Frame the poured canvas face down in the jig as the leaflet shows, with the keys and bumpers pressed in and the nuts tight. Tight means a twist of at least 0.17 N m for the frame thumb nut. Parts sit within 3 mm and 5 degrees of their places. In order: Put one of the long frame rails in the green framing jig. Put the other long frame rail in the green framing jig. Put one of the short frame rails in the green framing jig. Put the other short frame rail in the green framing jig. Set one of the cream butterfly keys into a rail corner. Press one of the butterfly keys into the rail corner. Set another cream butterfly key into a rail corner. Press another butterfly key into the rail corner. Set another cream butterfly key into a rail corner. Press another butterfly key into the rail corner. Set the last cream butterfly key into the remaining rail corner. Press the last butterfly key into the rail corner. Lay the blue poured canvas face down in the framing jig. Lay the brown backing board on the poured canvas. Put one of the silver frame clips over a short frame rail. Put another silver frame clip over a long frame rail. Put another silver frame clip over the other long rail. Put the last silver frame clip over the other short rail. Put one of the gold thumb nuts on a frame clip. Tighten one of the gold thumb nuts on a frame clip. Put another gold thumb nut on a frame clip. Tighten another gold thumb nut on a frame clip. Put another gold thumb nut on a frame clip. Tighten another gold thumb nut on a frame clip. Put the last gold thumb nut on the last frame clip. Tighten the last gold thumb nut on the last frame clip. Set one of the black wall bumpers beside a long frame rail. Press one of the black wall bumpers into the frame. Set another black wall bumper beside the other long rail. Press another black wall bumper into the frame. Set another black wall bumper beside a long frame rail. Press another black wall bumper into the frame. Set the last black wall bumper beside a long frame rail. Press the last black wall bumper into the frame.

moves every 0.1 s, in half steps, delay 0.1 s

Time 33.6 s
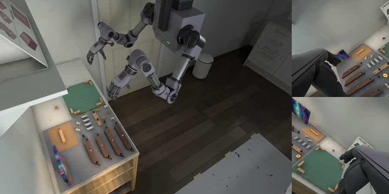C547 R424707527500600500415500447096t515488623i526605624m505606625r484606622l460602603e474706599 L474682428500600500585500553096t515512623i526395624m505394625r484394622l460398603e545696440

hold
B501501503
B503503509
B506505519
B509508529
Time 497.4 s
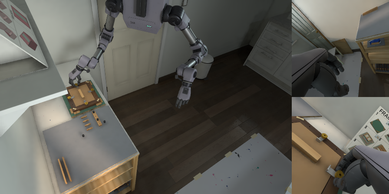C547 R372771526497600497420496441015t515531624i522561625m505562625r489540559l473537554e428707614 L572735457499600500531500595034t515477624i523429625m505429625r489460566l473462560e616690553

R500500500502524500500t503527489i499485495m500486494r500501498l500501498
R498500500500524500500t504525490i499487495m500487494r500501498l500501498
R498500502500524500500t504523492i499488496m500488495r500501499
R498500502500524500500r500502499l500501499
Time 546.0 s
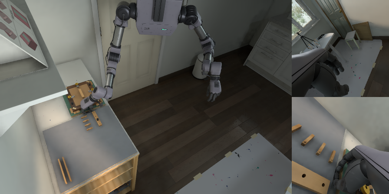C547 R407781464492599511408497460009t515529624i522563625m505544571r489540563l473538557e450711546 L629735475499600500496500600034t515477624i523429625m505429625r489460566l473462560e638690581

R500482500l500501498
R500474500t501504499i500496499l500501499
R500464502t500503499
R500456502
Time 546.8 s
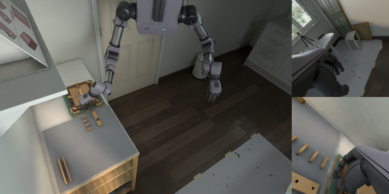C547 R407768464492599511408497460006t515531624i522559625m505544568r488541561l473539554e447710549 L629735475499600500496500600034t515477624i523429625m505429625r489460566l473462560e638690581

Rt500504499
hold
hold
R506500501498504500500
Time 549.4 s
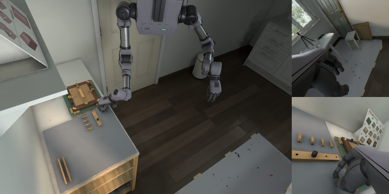C547 R436777466488599496401489511005t515532624i522560625m505544568r488541561l473539554e475712544 L629735475499600500496500600034t515477624i523429625m505429625r489460566l473462560e638690581

R500510500
R500512502498500500500
R500510502
R500506502t502503499i500496499
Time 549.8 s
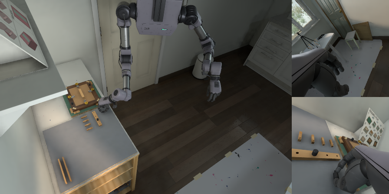C547 R436778466488599495401489512005t515532624i522560625m505544568r488541561l473539554e475712544 L629735475499600500496500600034t515477624i523429625m505429625r489460566l473462560e638690581

R500506500
hold
Rt500501500i500499500
Rt499500500i500501500
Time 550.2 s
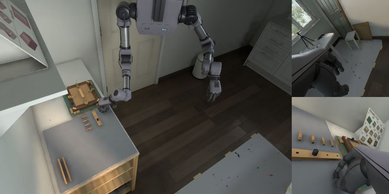C547 R436779466488599495401488512005t515531624i521559625m505544568r488541561l473539554e475712544 L629735475499600500496500600034t515477624i523429625m505429625r489460566l473462560e638690581

hold
Rt500499500i500502500
hold
Rt500496500i500504500
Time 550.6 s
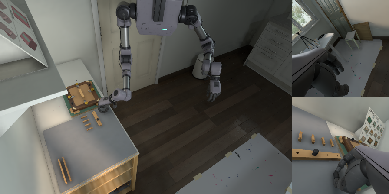C547 R436779466488599495401489512006t514531624i522560625m505544568r488541561l473539554e474712544 L629735475499600500496500600034t515477624i523429625m505429625r489460566l473462560e638690581

Rt500491500i501509500m500500502r500500502l500500502
Rt500489500i501511500m500500504r500499503l500499503
Rt500488501i500506500m500500505r500499504l500499504
Rt500489501
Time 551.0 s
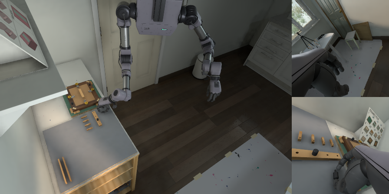C547 R436779466488599495401489512015t515527623i522569625m505544570r489541562l473538556e474712544 L629735475499600500496500600034t515477624i523429625m505429625r489460566l473462560e638690581

Rt500490502m500500502r500500502
Ri500499501l500500501
R504502504m500500501r500500501
R504498504
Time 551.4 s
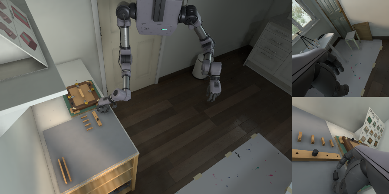C547 R436779466488599494401489512021t515522624i523571625m505544574r489540565l473538559e474712544 L629735475499600500496500600034t515477624i523429625m505429625r489460566l473462560e638690581

R504488502
R502478502
R500468500t500505500
R498464500t500507500
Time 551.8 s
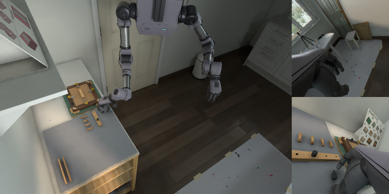C547 R437776466488599495401489511027t515515625i523570626m505544574r489540566l473538559e475713545 L629735475499600500496500600034t515477624i523429625m505429625r489460566l473462560e638690581

R498470500t500506499
R500480500
hold
R500496500
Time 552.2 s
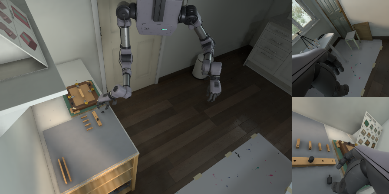C547 R436770467488599495401489511020t515522624i523570626m505544574r489540566l473538559e475713547 L629735475499600500496500600034t515477624i523429625m505429625r489460566l473462560e638690581

R500498500
hold
R500500500502498500500i500497499
R500498498504492500500t500504500i500496499
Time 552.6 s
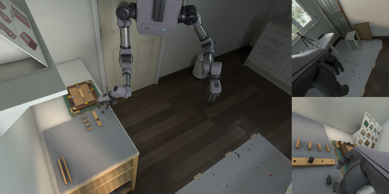C547 R436769467488599495401489512020t515522624i523570626m505544574r489540566l473538559e475713547 L629735475499600500496500600034t515477624i523429625m505429625r489460566l473462560e638690581

R502494498508482501500
R504488498516466502500t500504500i500498500
R504486500522454504500i500498500m500500499
R504484498523450506500t500499500i500501500m500499500
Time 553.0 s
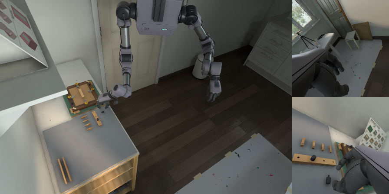C547 R437768466488599500401488496014t515526624i522566625m505544574r489540566l473538559e475713548 L629735475499600500496500600034t515477624i523429625m505429625r489460566l473462560e638690581

R504484498523448508500t500501500i500499500m500499500
R506484497523448510500t500506499i499495499m500500499r500500498l500500499
R508486499521448512500t500501500i500501500m500501500r500499500l500499500
R508492499520446514500t500504499i500497499m500501499r500500499l500500499
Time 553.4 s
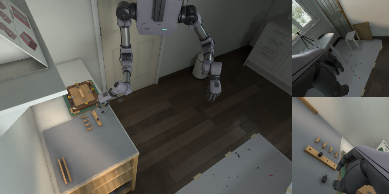C547 R437764466480597512411486457011t515528624i522564625m505543574r489540566l473538559e476713552 L629735475499600500496500600034t515477624i523429625m505429625r489460566l473462560e638690581

R508502499518448516500t500497501i500503501m500500501r500500501l500500501
R506510499516448519500
R506516501514446521500
R506518503510446521500t500499500
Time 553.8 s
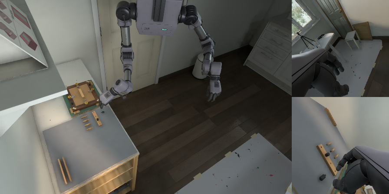C547 R438764466462592514436485424012t515528624i522566625m505543574r489540566l473538559e477713558 L629735475499600500496500600034t515477624i523429625m505429625r489460566l473462560e638690581

R506518503508448523500
R506518503506448523500
R506518503502448524500
R505520506500448524500
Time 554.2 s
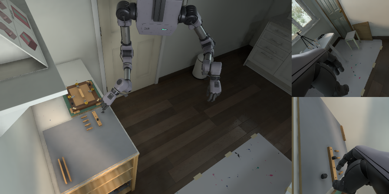C547 R439767466444583502473484405013t515527624i522566626m505543574r489540566l473538560e475713567 L629735475499600500496500600034t515477624i523429625m505429625r489460566l473462560e638690581

R503520508498450522500
R502516504498460516500
R500512504499472510500
R500506502498486504500
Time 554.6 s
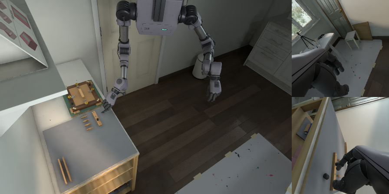C547 R440770466434572480511483402013t515527624i522566626m505543574r489540566l473538560e468712575 L629735475499600500496500600034t515477624i523429625m505429625r489460566l473462560e638690581

hold
hold
R496506498
R492514497
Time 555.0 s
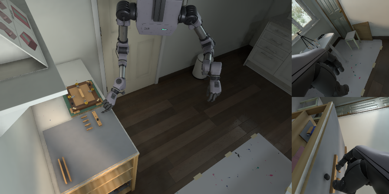C547 R440771466433571476517483403013t515527624i522566626m505543574r489540566l473538560e466712576 L629735475499600500496500600034t515477624i523429625m505429625r489460566l473462560e638690581

R490522497500498498500
R490528497
R488528497
R490524497
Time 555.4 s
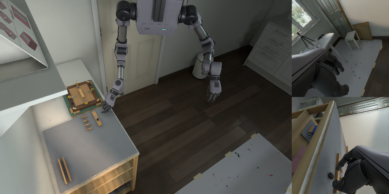C547 R438775466434571475518482403013t515527624i522566626m505543574r489540566l473538560e463712574 L629735475499600500496500600034t515477624i523429625m505429625r489460566l473462560e638690581

R494516499
R500510500
hold
hold
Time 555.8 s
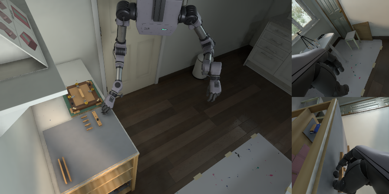C547 R437779465434571475518482403013t514527624i522566626m505543574r489540566l473538560e461712572 L629735475499600500496500600034t515477624i523429625m505429625r489460566l473462560e638690581

R500502500t502502500i500498500
Rt502505500i500495500
hold
Rt502505500i500495500
Rt501504500i499495500
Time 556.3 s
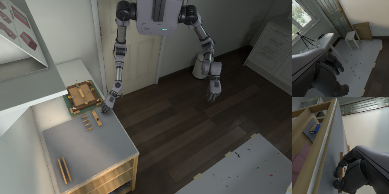C547 R437779465434571475518483403008t514530624i522562626m505543574r489540566l473538560e461712572 L629735475499600500496500600034t515477624i523429625m505429625r489460566l473462560e638690581

Rt501504500i499494500
Rt501504500i500493499
Rt500504500i499492499
Rt501503499i500494498l500500499
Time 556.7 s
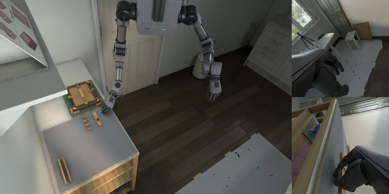C547 R437779465434571475518482403003t515533624i521559627m505543574r489540566l473538560e461712572 L629735475499600500496500600034t515477624i523429625m505429625r489460566l473462560e638690581

R500498502t501508497i499491496m500500497r500500498l500500498
R500490502t502512496i499487495r500500497l500500497
R500472502t502511496i499491496m500500497r500500497
R500458502t502506498i500494498m500500497r500500497l500500498
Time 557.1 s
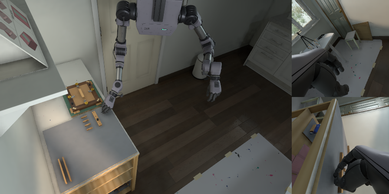C547 R437778465434571475518482403001t514534624i521556626m505543573r489540565l473538558e461712572 L629735475499600500496500600034t515477624i523429625m505429625r489460566l473462560e638690581

R500460500t502505499i500495498m500500497r500500497l500500498
R500470500t502506499i499494498m500500497r500500497l500500498
R498482500t502505499i500495498m500500497r500501498l500501498
Rm500501498
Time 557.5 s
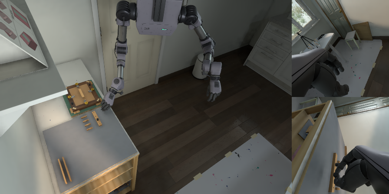C547 R437770465435571475518482403002t514534624i521557626m505543568r489540560l473538555e463712576 L629735475499600500496500600034t515477624i523429625m505429625r489460566l473462560e638690581

Rl500501499
Rr500501500
R500496498
R500472498
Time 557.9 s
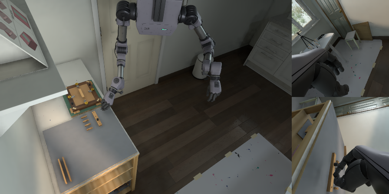C547 R437769465434571475518482403002t515533624i521557626m505544566r488541559l473539554e463712576 L629735475499600500496500600034t515477624i523429625m505429625r489460566l473462560e638690581

R500452500
R502466502
Rt501507498i500494498
Rt501506499i500495499
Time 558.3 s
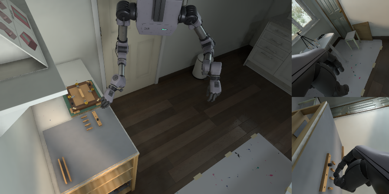C547 R437763465435571475518482403002t515533624i521557626m505544566r488542559l473539554e465711578 L629735475499600500496500600034t515477624i523429625m505429625r489460566l473462560e638690581

hold
B500499499
Rt501505498 B497495491
B492487476
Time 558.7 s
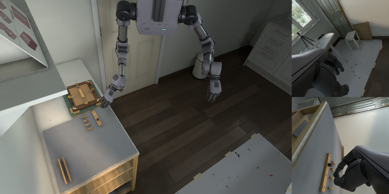C547 R437763465434571475518482403002t515534625i521558626m505544566r488542559l473539554e465711578 L629735475499600500497500600034t515477624i523429625m505429625r489460566l473462560e638690581

B485479458
R494498503500498500500 B480472444
B477467436
B476466434
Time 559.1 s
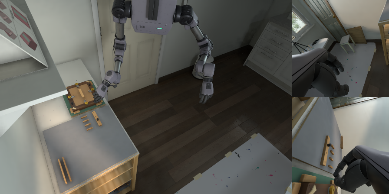C547 R421762477432571481509482402002t515534624i521558626m505544566r488542559l473539554e457711590 L614735470499600500505500600034t515477624i523429625m505429625r489460566l473462560e630690573

B477468437
B479472443
B484478456
B490486472
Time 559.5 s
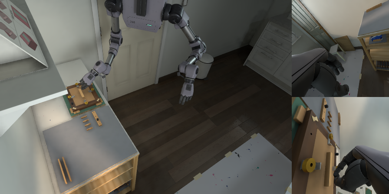C547 R388762513430571495489482402002t514534624i521558626m505544566r488542559l473539554e448711613 L575735465499600500526500596034t515477624i523429625m505429625r489460566l473462560e615690563

hold
hold
hold
hold
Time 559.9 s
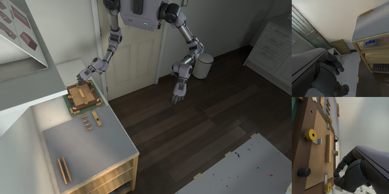C547 R382762522430571498484482403002t514534624i521558626m505544566r488542559l473539554e447711619 L566735465499600500531500595034t515477624i523429625m505429625r489460566l473462560e611690561

hold
hold
R500498500500502498500
R494494497499506490500
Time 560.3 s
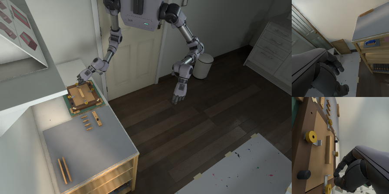C547 R382762522430571498484482403002t514534624i521558626m505544566r488542559l473539554e447711619 L566735465499600500531500595034t515477624i523429625m505429625r489460566l473462560e611690561

R487490491500512480500
R479486486499518468500i499494498
R474488484498524456500t500507498i499492497
R470490483495528450500t501508498m500500499r500500499l500501499
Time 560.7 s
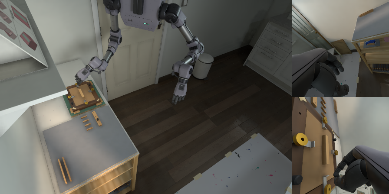C547 R380761521441581503474485405002t514534624i521558626m505544566r488542559l473539554e446712615 L566735465499600500531500595034t515477624i523429625m505429625r489460566l473462560e611690561

R472492481493530448500t501509498i499491497m500500498r500501498l500501498
R472494485491530449500t502510497i499490496m500500497r500501498
R469494487487530449500t502511497i499489496r500501498
R467494487483530449500t503511497
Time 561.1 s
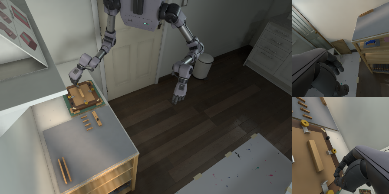C547 R375760517477597507450494414001t513534624i521557626m505544564r488542557l472540552e432712608 L566735465499600500531501595034t515477624i523429625m505429625r489460566l473462560e611690561

R467496487481528452500
R467498487479528452500l500501499
R462496486475530452500
R460496486471530455500
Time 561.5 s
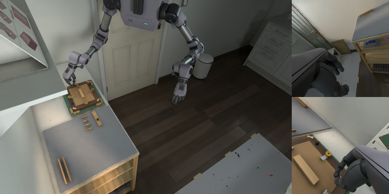C547 R369760514515599494432506427001t513535624i521557626m505544563r488543556l472540551e415708608 L566735465499600500531500595034t515477624i523429625m505429625r489460566l473462560e611690561

R462500486469530455500
R464500485470528459500
R466500485468528463500
R473500489473522471500
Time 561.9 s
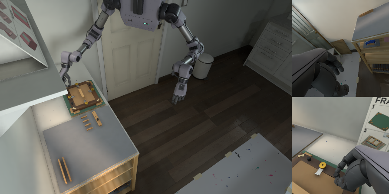C547 R363759510539587471422515439001t513535624i521557626m505544563r488543556l472541551e402701610 L566735465499600500531500595034t515477624i523429625m505429625r489460566l473462560e611690561

R481502494482516480500
R489500495491508491500t503509497i499490496m500501499r500500499
Rt503505499i499494498m500501500
R500500500t503504499i499495498m500500502r500499501l500499501
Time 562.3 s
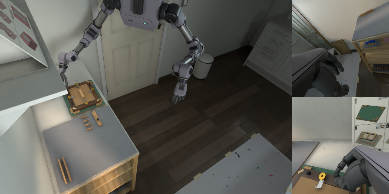C547 R358758507550572451417522448001t513535624i521557626m505545563r488543556l472541551e399699610 L566735465499600500531500595034t515477624i523429625m505429625r489460566l473462560e611690561

Rm500499503r500499503l500499502
Rl500499502
Rm500500502l500499502
R502500500
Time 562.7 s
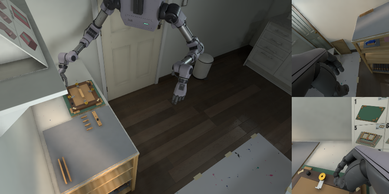C547 R358758507549572451417521448002t515534624i521557626m505544565r488542558l472540552e399699610 L566735465499600500531500595034t515477624i523429625m505429625r489460566l473462560e611690561

hold
R502502500
hold
R500500500
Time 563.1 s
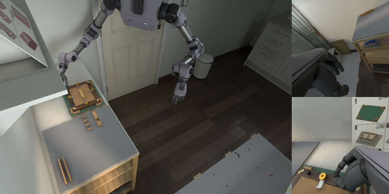C547 R358758507549572451417521448002t515534624i521557626m505545567r488542558l473539554e399699610 L566735465499600500531500595034t515477624i523429625m505429625r489460566l473462560e611690561

hold
R498504500498500500500
R500514500
R500528500498502502500
R500542500496502504500
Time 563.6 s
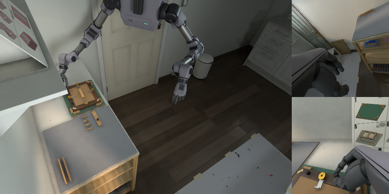C547 R358760507549571450417520448002t515534624i521557626m505545567r488542558l473539554e399700610 L566735465499600500531500595034t515477624i523429625m505429625r489460566l473462560e611690561

R500542500494500503500
R500532502496500502500t500507498r500500501
R498518502t500508498i499494498
Rt501506498i500495498m500500499r500500499l500500499
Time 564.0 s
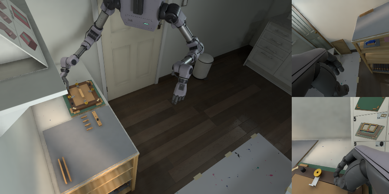C547 R358768507547571448417517448002t514534624i521557626m505545567r488542559l473539554e402702607 L566735465499600500531500595034t515477624i523429625m505429625r489460566l473462560e611690561

Ri500495499r500500499
Rm500499500l500500501
Rr500500501l500500501
R500502500498500500500t501505499
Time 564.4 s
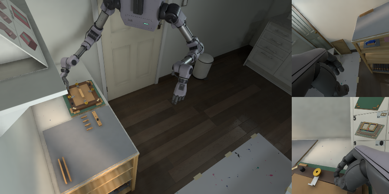C547 R358769507547571448416517448001t514534624i521558626m505544566r488542558l473539554e402702606 L566735465499600500531500595034t515477624i523429625m505429625r489460566l473462560e611690561

R498506500496500498500
R498506500
R498504498498500498500
R500506500
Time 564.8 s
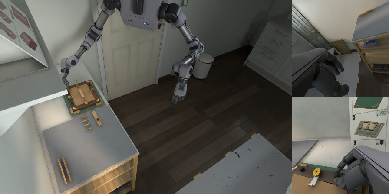C547 R358769507548570446417517447001t514534624i521558626m505544566r488542559l473539554e402702606 L566735465499600500531500595034t515477624i523429625m505429625r489460566l473462560e611690561

R500506500
R500506500
R500506500
R500506500
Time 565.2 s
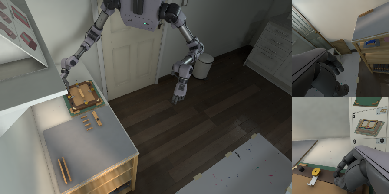C547 R357771507548569446417517447001t514534624i521558626m505544566r488542559l473539554e402702605 L566735465499600500531500595034t515477624i523429625m505429625r489460566l473462560e611690561

Ri499494498
Rt501507498i499493497
Rt501508498i499492497m500501499r500500499l500500499
Rt501509497i499491496m500501498r500500498l500501498
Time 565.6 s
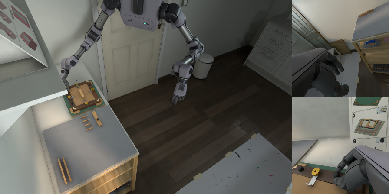C547 R357771507548569446417517447001t514534624i521557626m505544566r488542559l473539554e402702605 L566735465499600500531500595034t515477624i523429625m505429625r489460566l473462560e611690561

Rt501505499i500496499m500500499r500500499l500500499
Rt501500500i500500501m500499501r500500501l500500501
Rt500499500i500501500
Rt500499500
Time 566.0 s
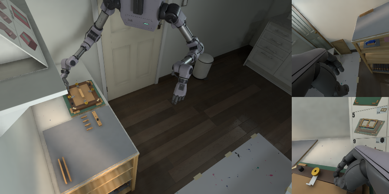C547 R357771507548569446417517447002t515533624i521558627m505544566r488542559l473539553e402702605 L566735465499600500531500595034t515477624i523429625m505429625r489460566l473462560e611690561

Rt500499500i500501499
Rt500499500
Rt500495500i501505500
R500500500t500493500i501507500m500500504r500499503l500499503
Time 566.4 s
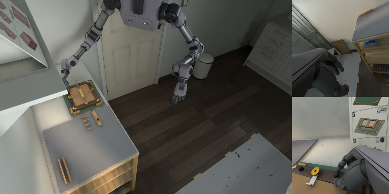C547 R357771507548569446417517447005t515532624i522559626m505544566r488542559l473539554e402702605 L566735465499600500531500595034t515477624i523429625m505429625r489460566l473462560e611690561

Rt500495500m500500506r500499505l500499504
Rt500499500m500500506r500499505l500499504
Rl500499503
Rm500500502r500499502
